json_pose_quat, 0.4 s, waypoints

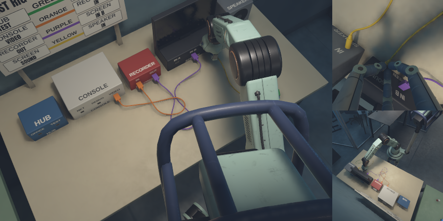R 487 -319 47, 20 -20 -96, 8 98 -19, 5, tips 0 -12 144, 9 5 146, -9 5 145. Base. Camera 11 304 1113, 34 -26 -90, -65 -76 -2
{"arm": {"position": [0.487, -0.319, 0.047], "rotation": [0.107, 0.030, 0.989, -0.100], "gripper": 0.005, "thumb": [0.000, -0.012, 0.144], "index": [0.009, 0.005, 0.146], "middle": [-0.009, 0.005, 0.145]}, "base": [0.000, 0.000, 0.000]}

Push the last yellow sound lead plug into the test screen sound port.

{"arm": {"position": [0.474, -0.319, 0.052], "rotation": [0.035, -0.110, 0.989, -0.095], "gripper": 0.025, "thumb": [0.000, -0.021, 0.146], "index": [0.018, 0.010, 0.147], "middle": [-0.018, 0.010, 0.146]}}
